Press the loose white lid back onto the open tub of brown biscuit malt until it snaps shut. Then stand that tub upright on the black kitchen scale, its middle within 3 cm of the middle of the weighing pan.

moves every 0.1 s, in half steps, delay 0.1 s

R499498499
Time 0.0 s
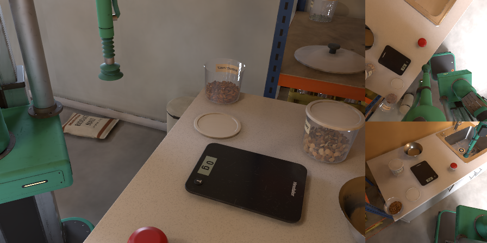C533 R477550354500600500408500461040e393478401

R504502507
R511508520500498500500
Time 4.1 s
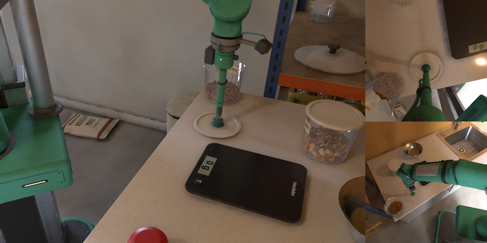C533 R525619431500600500454500411000e442497416

hold
R497490500
R497476500
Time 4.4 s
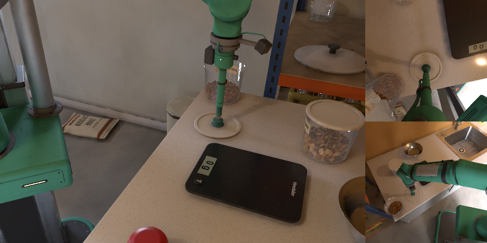C533 R525619431500600500454500411000e441497416

R500452500
R501434501
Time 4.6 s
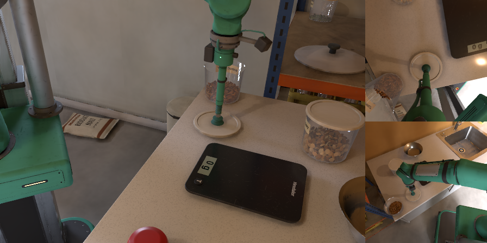C533 R525616431500600500454500411000e439496416

R501414507
R501402513
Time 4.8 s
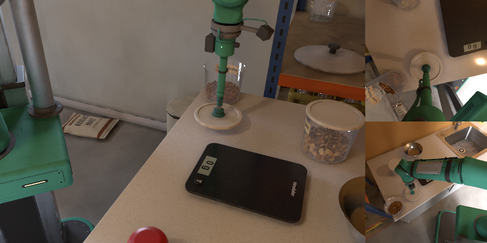C533 R525607432500600500454500411000e437494416

R503398525
R506402540
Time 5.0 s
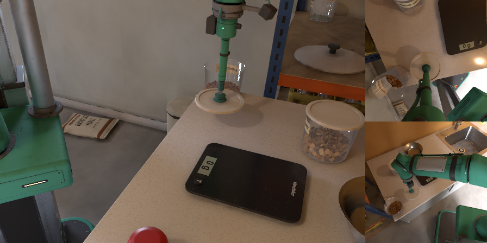C533 R526593435500600500454500411000e434492416

R510424561
R514448582
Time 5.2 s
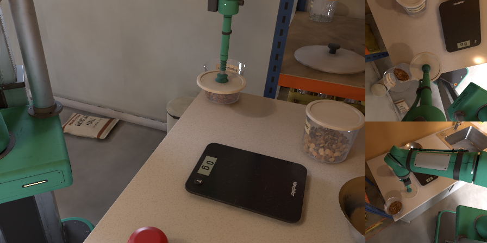C533 R527584441500600500454500411000e435492419

R517478596
R517500599
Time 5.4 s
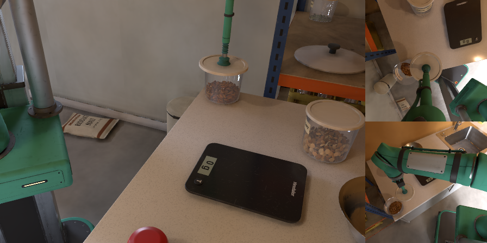C533 R529581452499600499454499411000e438495424

R516518592
R513526578
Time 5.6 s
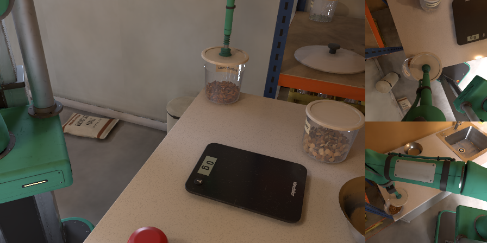C533 R530582461499600499454499411000e442499429

R507530549
R503526523
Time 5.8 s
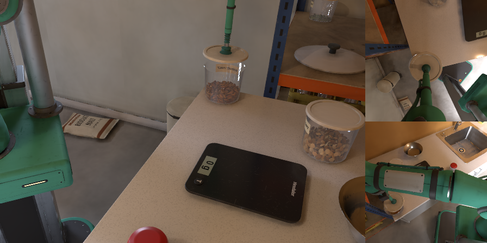C533 R532586468499600499454499411000e444502432

R501512507
hold
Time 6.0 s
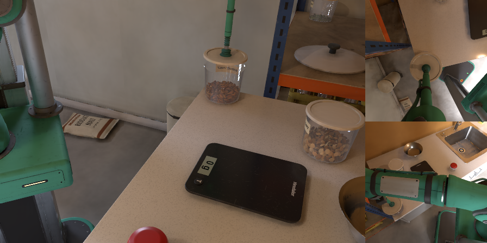C533 R532589470499600500454499411000e444503433

hold
hold
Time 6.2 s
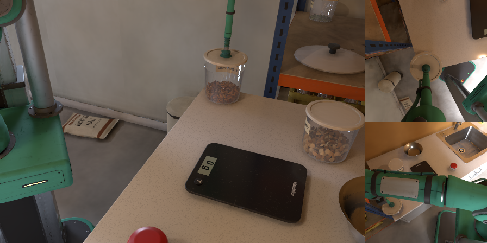C533 R532589470500600500454500411000e444502432

hold
hold
R500498497
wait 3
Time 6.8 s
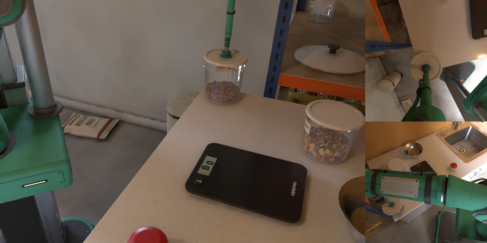C533 R532589470500600500454500411000e444502432

R499510499
R500520500
R500522500
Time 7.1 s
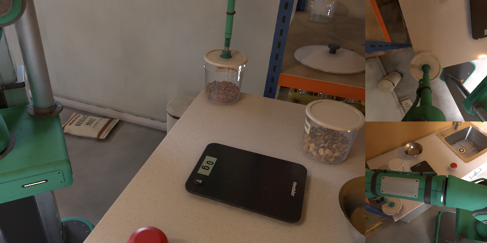C533 R532591470499600500454500411000e445503433

R499518499
R499514499
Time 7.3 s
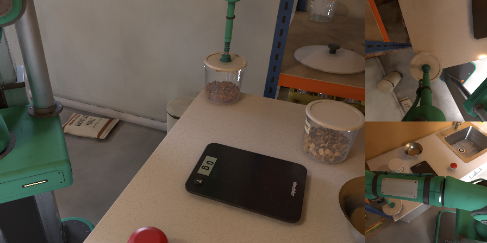C533 R532594470499600500454500411000e445503433

R500510497
R500510497
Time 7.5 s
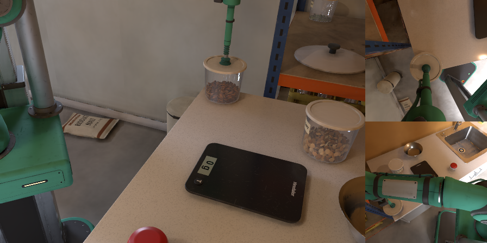C533 R532594470500600500454500411000e445503433

R499516499
R499520499500500500500
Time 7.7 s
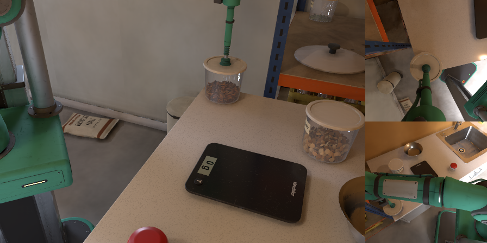C533 R532595470500600500454500411000e445503433

R499524499
R500528497
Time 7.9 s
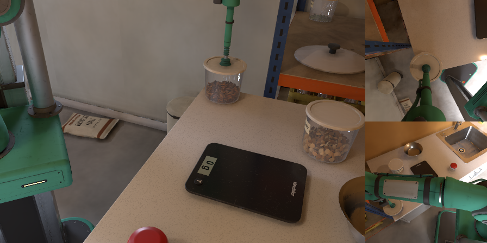C533 R532595470501600500454501411000e445503433

R500532497
hold
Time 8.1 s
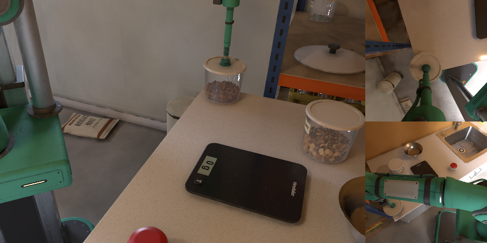C533 R532595470501600500454501411000e445503433

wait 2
R499530499
R499528499
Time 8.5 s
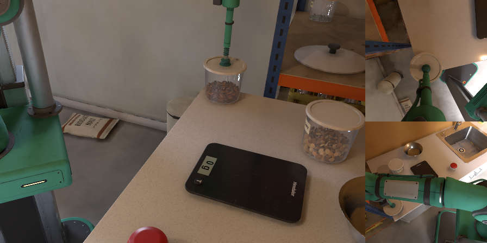C533 R532596470501600500454501411000e445503433

R499518499
R499506499
R500494497
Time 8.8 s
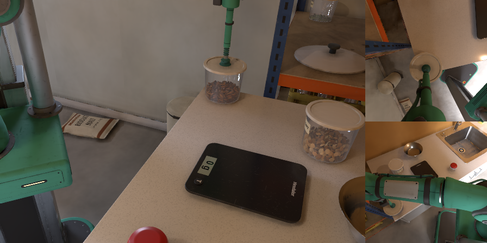C533 R532596470500600500454500411000e445503433

R500478494
R500462486
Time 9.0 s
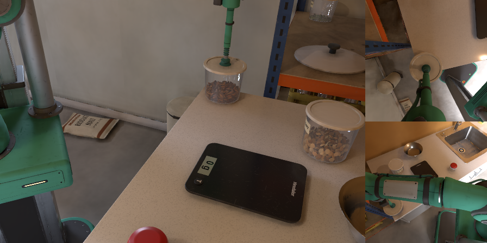C533 R532594470500600500454500411000e445503432

R501456473
R504456450
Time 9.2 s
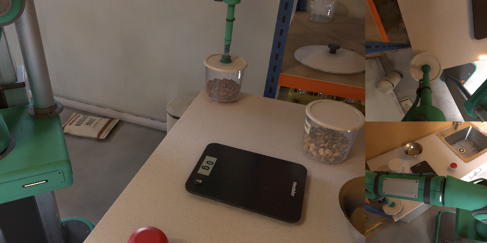C533 R532590467500600500454500411000e444502431

R505460429
R505468415
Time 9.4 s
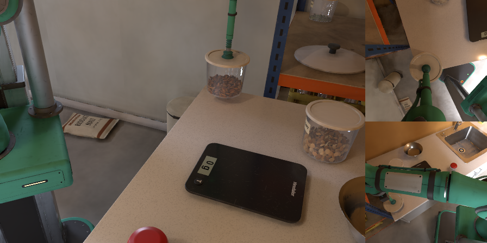C533 R533585460500600501454501411000e443500427

R505474409
R505480407
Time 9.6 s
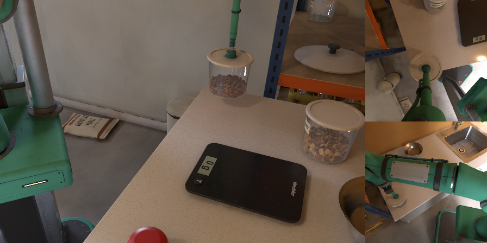C533 R534583452500600501454501411000e441498423

R505484407
R505488407
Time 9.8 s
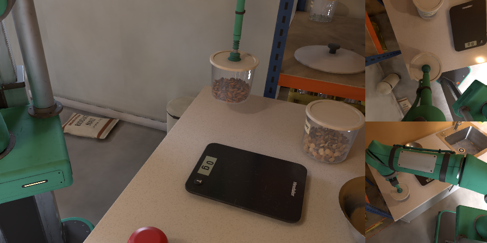C533 R534581442500600501454501411000e441496419

R507490408
R508494407
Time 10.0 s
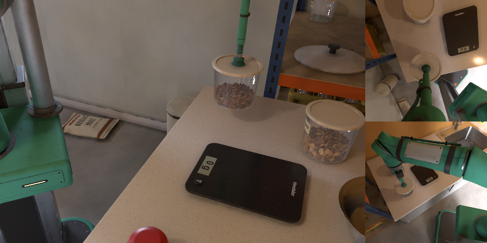C533 R535580432500600501454501411000e440496415

R507498405
R505498407
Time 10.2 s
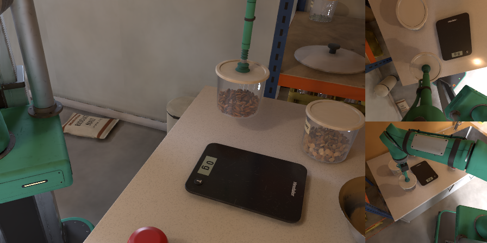C533 R536580421500600501454501411000e441496411

R505498407
R505502407
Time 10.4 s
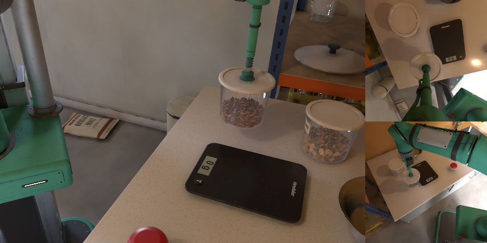C533 R537580411500600501454501411000e441496407

R505504407
R508506407
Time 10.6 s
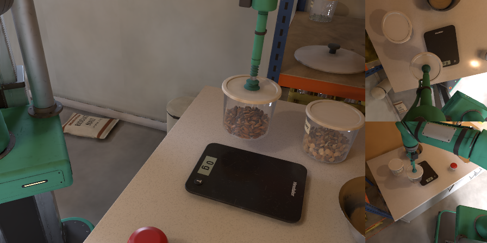C533 R537581400500600501454501411000e442497403

R508508409
R507510419
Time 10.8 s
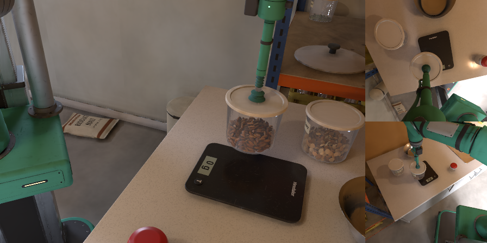C533 R539582388500600501454501411000e444498399

R504512434
R501510453
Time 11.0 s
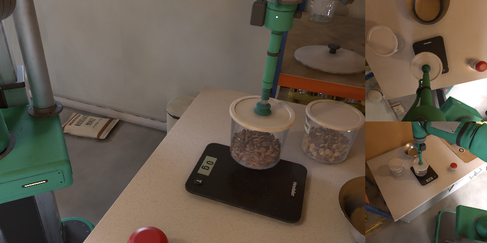C533 R539583380500600501454501411000e445499396

R500510472
R500506489
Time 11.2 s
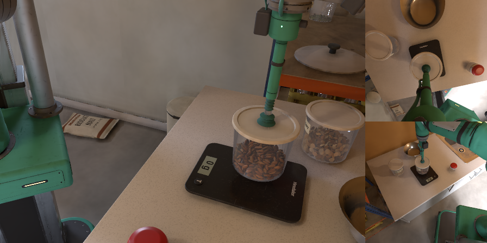C533 R539584377500600501454501411000e445500394

R499502496
R499498499
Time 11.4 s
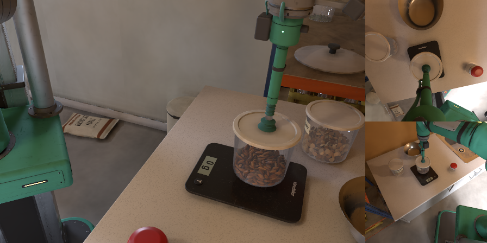C533 R539585376500600500454500411000e445500394

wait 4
R499498501
hold
